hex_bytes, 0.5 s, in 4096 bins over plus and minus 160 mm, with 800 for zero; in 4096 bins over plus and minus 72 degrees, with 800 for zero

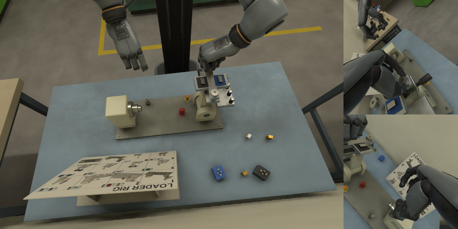R -132 434 371, 0 100 0, 35 0 -94, 17, tips 17 23 107, 26 69 109, 6 44 75, -13 40 66. L 102 475 381, 0 100 0, 100 0 6, 4, tips 15 -31 123, 25 -59 124, 6 -45 63, -14 -43 56. Base. Camera 752, -5 92 40, 100 5 0

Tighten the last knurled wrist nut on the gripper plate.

800800800800800800D408008008008008008008008008008008008008057F9800805800927FFF800800800800800800800800800800800800800800800
